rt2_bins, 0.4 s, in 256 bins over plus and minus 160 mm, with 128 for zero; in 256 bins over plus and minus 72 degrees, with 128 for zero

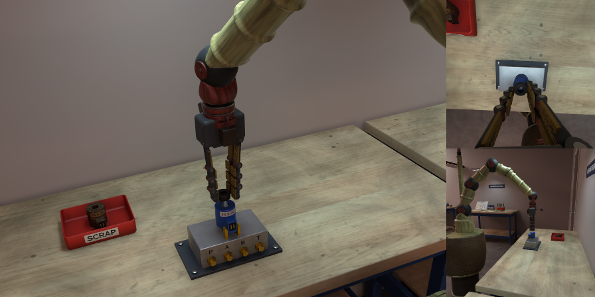R 621 -8 166, 0 1 -100, -27 -96 -1, 30. Camera -47 556 720, 68 -58 -46, -67 -74 -5

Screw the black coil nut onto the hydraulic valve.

0 128 127 127 128 128 128 218
